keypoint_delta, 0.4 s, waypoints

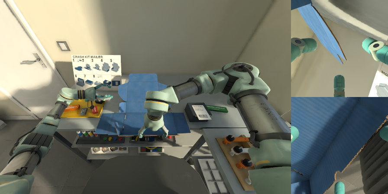R 36 468 267, -1 99 14, 2 14 -99, 121, tips 0 -69 147, 60 34 147, -59 34 147. L -259 451 536, 85 29 43, -45 83 33, 72, tips 0 44 147, 38 -22 147, -38 -22 147. Base. Head 0 42. Camera 1409, 0 67 74, 100 0 0

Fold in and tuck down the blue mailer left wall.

R500538496501498513501502488t500493500i506504500m493504500 L529507523497502504502496500t500501500i501499500m499499500 B500500500 E501497
